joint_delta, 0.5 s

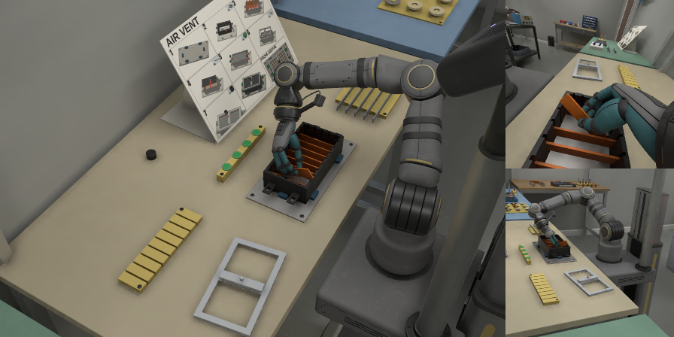R joints 80 56 77 100 -10 88 -61, 346 -47 918, -55 13 -83, 23 97 0, 9, tips 12 28 105, 20 50 105, 5 50 105. Torso joints 473. Base. Camera -81 847 1922, 37 -60 -71, -86 -51 -2

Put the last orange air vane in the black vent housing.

R500500497499501493503501t500500500i500499500m500500500
